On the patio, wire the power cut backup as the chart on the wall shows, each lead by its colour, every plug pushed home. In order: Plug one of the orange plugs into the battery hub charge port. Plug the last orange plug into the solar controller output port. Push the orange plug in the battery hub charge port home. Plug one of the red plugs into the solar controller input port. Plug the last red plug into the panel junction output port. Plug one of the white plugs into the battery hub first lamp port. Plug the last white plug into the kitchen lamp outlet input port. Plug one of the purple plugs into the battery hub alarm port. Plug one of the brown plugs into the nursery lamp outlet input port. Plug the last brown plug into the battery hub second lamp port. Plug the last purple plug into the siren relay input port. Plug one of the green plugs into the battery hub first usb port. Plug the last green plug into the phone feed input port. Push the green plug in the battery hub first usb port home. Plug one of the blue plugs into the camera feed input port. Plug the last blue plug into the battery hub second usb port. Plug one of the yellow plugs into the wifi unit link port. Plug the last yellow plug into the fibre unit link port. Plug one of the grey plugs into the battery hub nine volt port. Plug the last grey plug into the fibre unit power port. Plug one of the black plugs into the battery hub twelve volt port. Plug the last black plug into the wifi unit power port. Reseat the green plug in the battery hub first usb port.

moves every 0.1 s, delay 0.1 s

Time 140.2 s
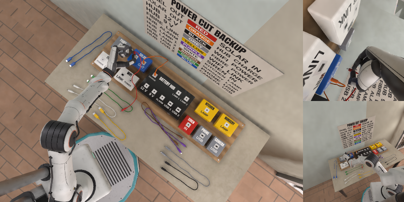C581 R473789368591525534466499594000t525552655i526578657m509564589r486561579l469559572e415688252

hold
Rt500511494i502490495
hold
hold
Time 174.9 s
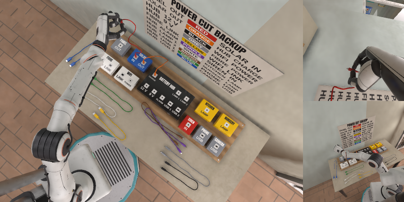C581 R460753396577540550456477587000t526552654i527579656m509564589r485561579l469559572e412681246

R495530505494501500500
R494532505494501501500
R494532505494500501500
R494531504494500501500
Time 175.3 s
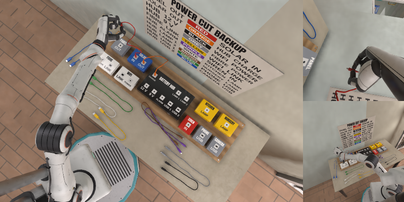C581 R458766398578545544458485589000t526552654i527579656m509564589r485561579l469559572e411688252

R495530500495500501500
R494527495496500501500
R493521489
R491518484499500500500
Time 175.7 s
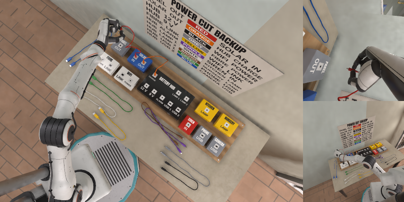C581 R456779399577549540458492591000t526552654i527579656m509564589r485561579l469559572e411693256

R490516480
R490513479
R494509483
R497507489
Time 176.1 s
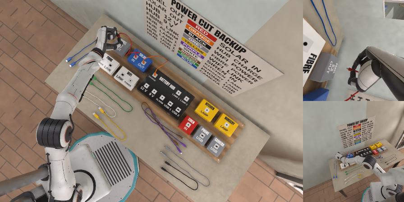C581 R452786391577549540458492590000t526552654i527579656m509564589r485561579l469559572e409691255

R499504495499500500500
hold
hold
hold
